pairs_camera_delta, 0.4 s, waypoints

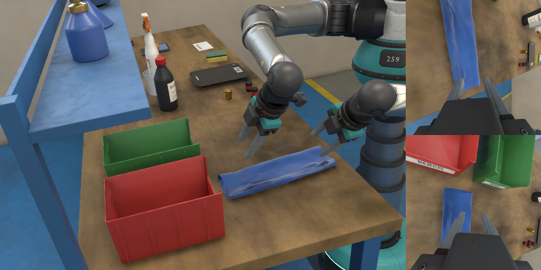R 104 25 935, -26 59 76, -30 -80 52, 38. L 289 19 952, -20 40 89, -29 -90 34, 43. Camera 622, -12 -85 -51

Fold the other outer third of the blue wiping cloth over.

R: position x=-9 y=-44 z=+25 rotation rx=-7.5 ry=+4.0 rz=-3.3 grip=+41 | L: position x=+6 y=-11 z=-29 rotation rx=-5.6 ry=+2.0 rz=-1.3 grip=+36
